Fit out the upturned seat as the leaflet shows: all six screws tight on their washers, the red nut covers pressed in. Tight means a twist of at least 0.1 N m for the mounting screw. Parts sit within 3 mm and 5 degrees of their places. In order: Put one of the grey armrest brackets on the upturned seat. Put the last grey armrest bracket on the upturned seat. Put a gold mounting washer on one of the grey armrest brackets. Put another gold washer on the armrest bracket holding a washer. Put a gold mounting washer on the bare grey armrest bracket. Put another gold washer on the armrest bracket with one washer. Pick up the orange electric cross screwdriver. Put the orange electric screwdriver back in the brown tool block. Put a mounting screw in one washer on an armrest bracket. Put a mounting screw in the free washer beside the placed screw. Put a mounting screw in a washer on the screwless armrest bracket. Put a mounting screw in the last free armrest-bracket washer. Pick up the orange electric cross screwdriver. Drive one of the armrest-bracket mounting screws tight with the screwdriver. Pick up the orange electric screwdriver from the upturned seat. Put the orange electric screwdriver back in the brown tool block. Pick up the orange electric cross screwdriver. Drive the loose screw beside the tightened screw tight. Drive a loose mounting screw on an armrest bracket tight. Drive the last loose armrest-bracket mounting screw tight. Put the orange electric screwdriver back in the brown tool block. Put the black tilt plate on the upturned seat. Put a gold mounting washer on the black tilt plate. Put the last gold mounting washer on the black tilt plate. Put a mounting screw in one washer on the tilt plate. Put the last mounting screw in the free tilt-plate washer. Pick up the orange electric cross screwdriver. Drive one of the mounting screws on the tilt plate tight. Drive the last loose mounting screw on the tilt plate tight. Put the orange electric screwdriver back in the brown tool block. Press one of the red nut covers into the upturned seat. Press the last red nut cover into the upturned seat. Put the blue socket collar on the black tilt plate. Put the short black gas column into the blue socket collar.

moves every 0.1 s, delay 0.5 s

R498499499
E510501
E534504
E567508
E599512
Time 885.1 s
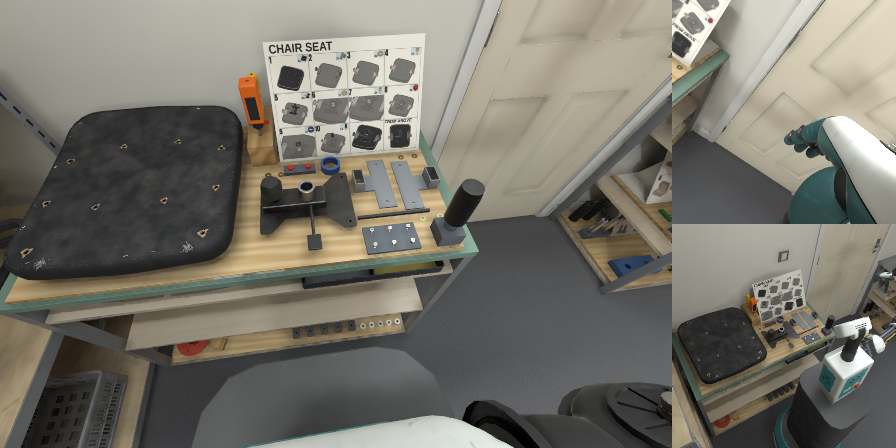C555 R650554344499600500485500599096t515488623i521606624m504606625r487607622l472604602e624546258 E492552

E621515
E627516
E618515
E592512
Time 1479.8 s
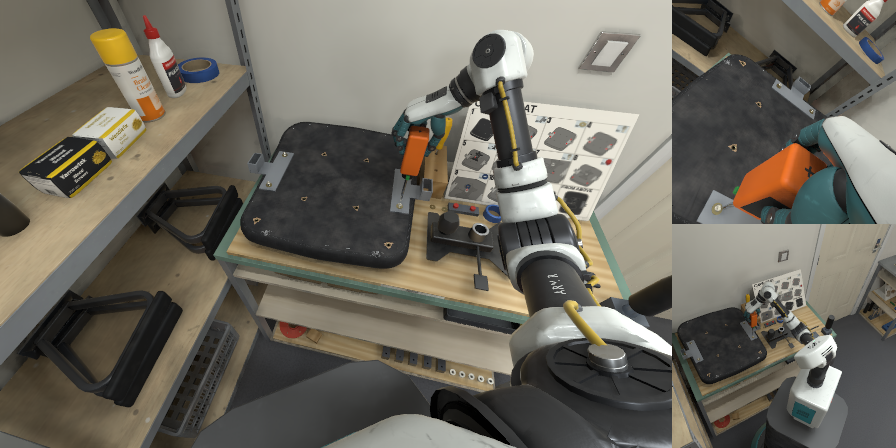C550 R544596384498600502403497525036t514519624i523570626m506570625r490543555l478542551e578590313 E480550

hold
R500497499
hold
hold
hold
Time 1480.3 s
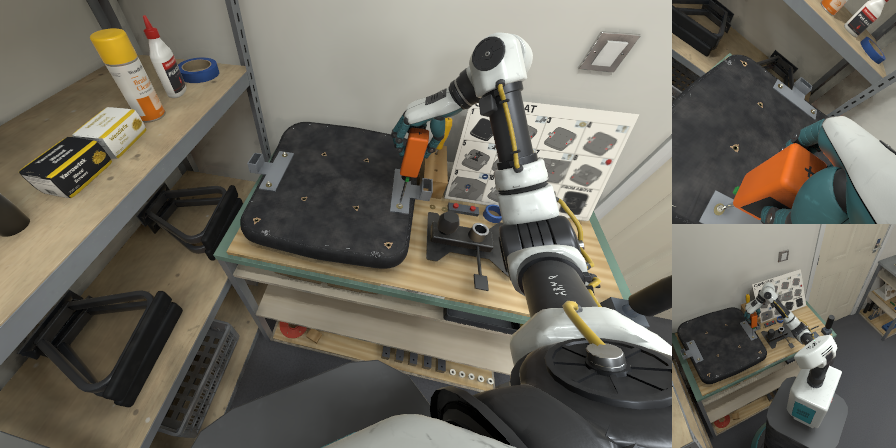C550 R544597384497600501403497525036t514519624i523570626m506570625r490543555l478542551e578590312 E480550

R499497498
R499497497
R499497496
R498497496
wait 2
R499498498
hold
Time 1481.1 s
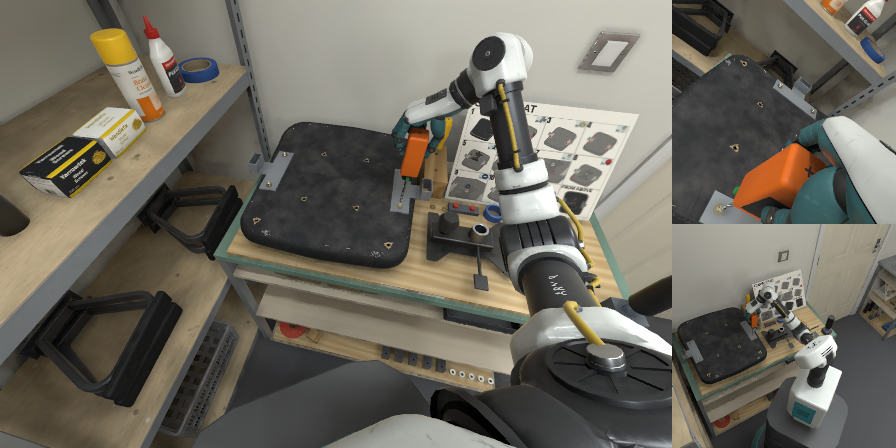C550 R544597384497600501403497525036t514519624i523570626m506570625r490543555l478542551e578590312 E480550

R499498498t504535489i499483495
hold
R499498499
hold
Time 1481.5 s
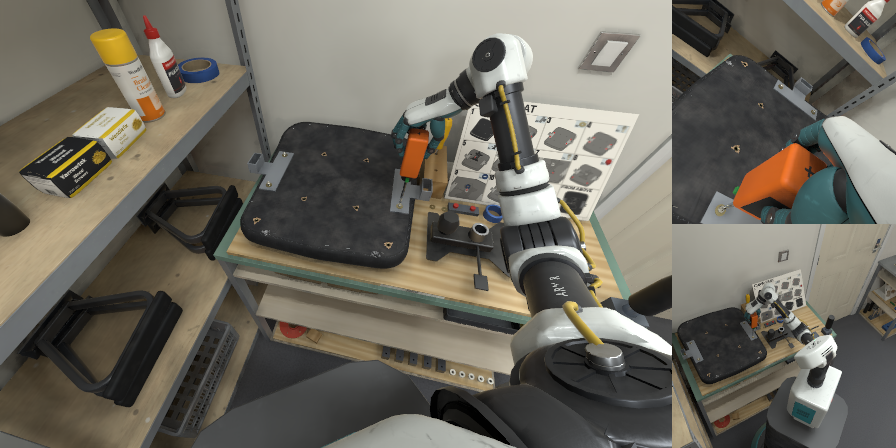C550 R543597383497600502403497525036t514519624i523570626m506570625r490543555l478542551e579590312 E480550

hold
R500498498
hold
hold
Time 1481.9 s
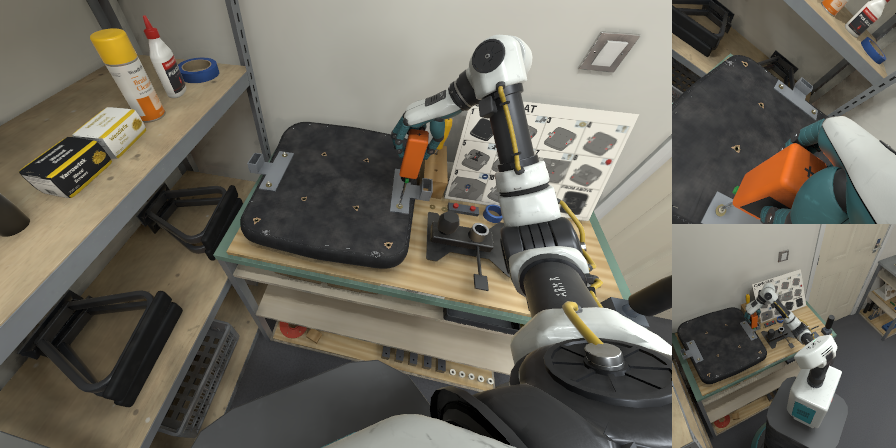C550 R543597383497600501403497525036t515519624i524570626m506570625r490543555l478542551e579590311 E480550

hold
R499497499
hold
R499498498
hold
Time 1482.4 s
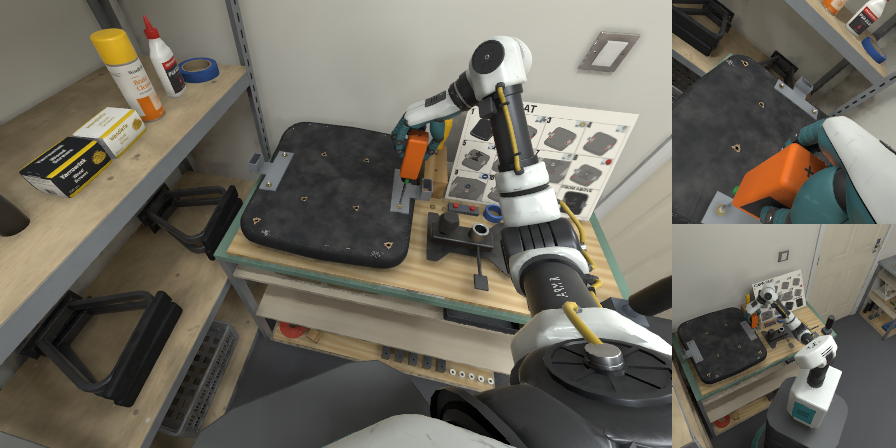C550 R544598383497600501403497525036t515519624i524570626m506570625r490543555l478542551e579591311 E480550

hold
hold
R499498499
hold
hold
